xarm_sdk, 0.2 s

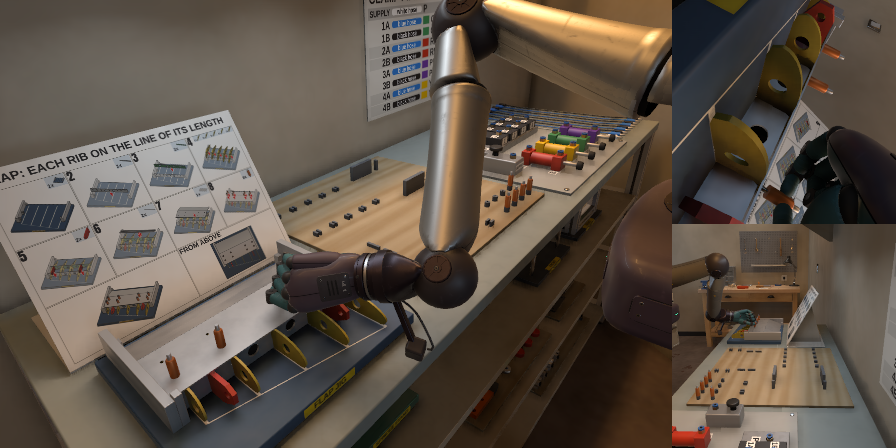R 514 264 84, 94 -25 -25, 26 96 1, 1, tips 17 35 106, 19 56 108, 6 45 64, -10 42 57, -22 41 52. Base. Camera 76 590 444, 63 -62 -46, -72 -69 -7
arm.set_servo_cartesian([513.9, 264.1, 84.4, 177.3, 75.6, 162.2])
arm.set_gripper_position(6)
arm.move_thumb(17.3, 34.7, 105.8)
arm.move_index(19.0, 55.9, 107.5)
arm.move_middle(6.5, 44.9, 64.4)
arm.move_ring(-9.7, 42.3, 57.2)
arm.move_little(-21.6, 41.1, 52.1)
base.move(0.0, 0.0, 0.0)

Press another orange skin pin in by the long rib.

arm.set_servo_cartesian([512.6, 263.2, 82.7, 177.5, 75.6, 162.4])
arm.set_gripper_position(3)
arm.move_thumb(17.7, 37.6, 104.5)
arm.move_index(19.5, 52.3, 105.7)
arm.move_middle(6.5, 44.9, 64.3)
arm.move_ring(-9.8, 41.6, 57.7)
arm.move_little(-21.3, 41.1, 52.1)
base.move(0.0, 0.1, 0.0)
